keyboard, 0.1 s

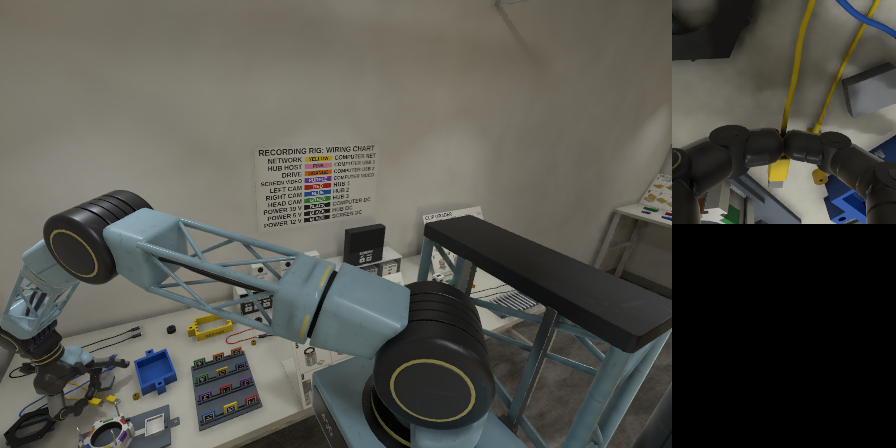R -624 797 610, 17 98 12, 9 -14 99, 0, tips 0 -13 158, 30 110 168, 0 9 161, -30 110 168. Base. Camera 1636, 2 39 92, 100 -5 0

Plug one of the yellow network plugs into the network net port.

> r1
